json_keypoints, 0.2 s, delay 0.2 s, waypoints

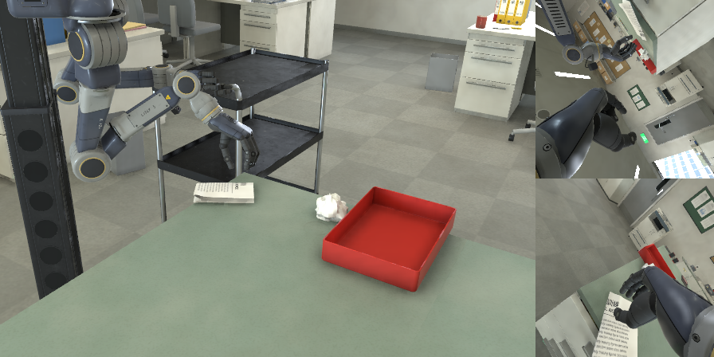R 399 -212 60, 5 -17 -98, 94 -32 11, 29, tips 16 24 124, 21 68 125, 4 68 125, -13 68 121, -27 71 109. L 419 108 161, 98 -17 0, 17 98 -8, 26, tips 15 -19 124, 15 -75 125, 6 -44 74, -10 -40 66, -21 -39 59. Camera 175 -1432 629, 21 87 -44, 97 -22 3
{"right": {"points": [392.8, -191.5, 178.1, 376.0, -203.7, 57.4, 422.3, -219.6, 62.6], "thumb": [15.7, 23.8, 124.2], "index": [21.3, 67.9, 125.2], "middle": [3.8, 68.3, 125.0], "ring": [-12.9, 68.3, 121.3], "little": [-27.2, 70.9, 109.1]}, "left": {"points": [300.7, 128.9, 160.8, 422.8, 130.6, 159.4, 415.0, 85.9, 163.3], "thumb": [15.1, -19.0, 124.3], "index": [14.9, -75.3, 125.5], "middle": [6.2, -43.8, 74.0], "ring": [-10.2, -40.3, 65.9], "little": [-21.1, -39.5, 59.1]}}

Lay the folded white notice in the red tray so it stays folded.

{"right": {"points": [380.1, -191.8, 181.5, 367.8, -206.0, 60.5, 413.2, -221.2, 67.4], "thumb": [15.5, 24.9, 124.0], "index": [20.9, 67.4, 125.2], "middle": [3.8, 68.4, 125.0], "ring": [-12.9, 67.6, 121.3], "little": [-27.1, 70.3, 109.1]}, "left": {"points": [299.3, 131.2, 161.1, 421.5, 132.7, 159.8, 413.5, 87.7, 163.4], "thumb": [15.2, -18.8, 124.3], "index": [14.7, -75.5, 125.5], "middle": [6.2, -43.9, 73.4], "ring": [-10.2, -40.3, 65.7], "little": [-21.6, -39.6, 58.3]}}
